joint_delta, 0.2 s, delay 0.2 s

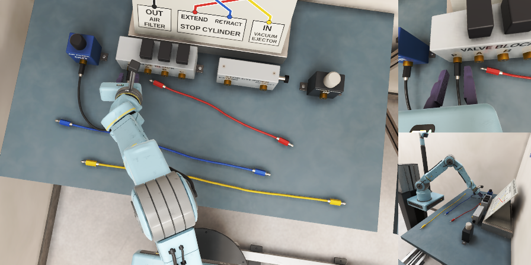R joints -19 44 15 101 69 -32 138, 662 279 76, 75 10 -65, 12 -99 -1, 30. Torso joints 513. Camera 389 55 1105, 14 2 -99, 14 -99 0

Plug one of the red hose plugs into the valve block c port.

R696500648568164562547500
